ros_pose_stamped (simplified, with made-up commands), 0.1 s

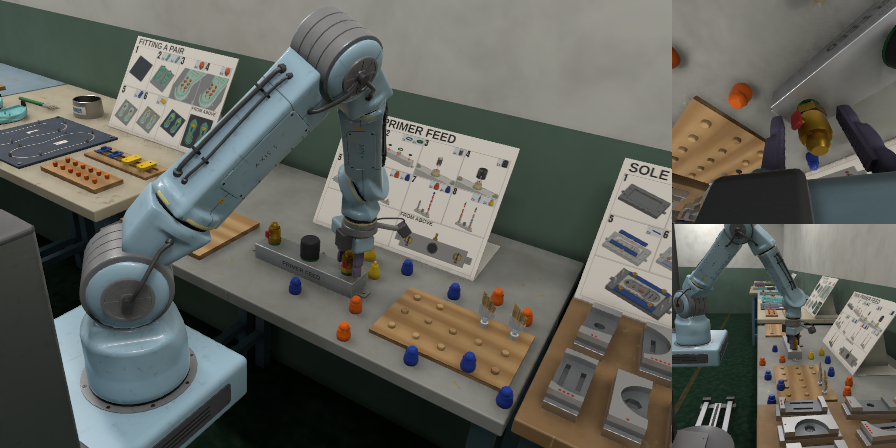R 490 -121 60, 0 0 -100, 50 86 0, 53. Base. Camera -341 -562 662, 76 45 -47, 54 -84 7
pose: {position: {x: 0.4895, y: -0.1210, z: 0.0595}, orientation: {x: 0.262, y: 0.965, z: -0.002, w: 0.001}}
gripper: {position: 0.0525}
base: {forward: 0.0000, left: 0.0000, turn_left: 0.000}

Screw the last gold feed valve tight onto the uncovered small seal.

pose: {position: {x: 0.4944, y: -0.1185, z: 0.0595}, orientation: {x: 0.185, y: 0.983, z: -0.002, w: 0.001}}
gripper: {position: 0.0412}
base: {forward: 0.0000, left: -0.0001, turn_left: 0.000}
